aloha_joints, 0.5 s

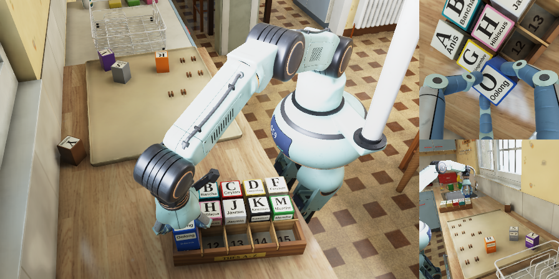R joints -37 57 46 -10 89 -42, 509 344 113, -14 -27 -95, 14 95 -28, 38, tips 0 -18 142, 30 9 145, -30 9 145. Torso joints 322. Base. Camera 577 780 764, -21 -70 -68, -96 28 0
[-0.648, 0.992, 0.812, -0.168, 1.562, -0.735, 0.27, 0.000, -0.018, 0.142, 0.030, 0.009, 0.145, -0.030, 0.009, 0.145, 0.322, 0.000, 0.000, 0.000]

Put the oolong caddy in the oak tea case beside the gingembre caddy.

[-0.699, 1.036, 0.777, -0.267, 1.586, -0.653, 0.17, 0.000, -0.005, 0.134, -0.006, 0.000, 0.127, 0.006, -0.002, 0.127, 0.322, 0.000, 0.000, 0.000]
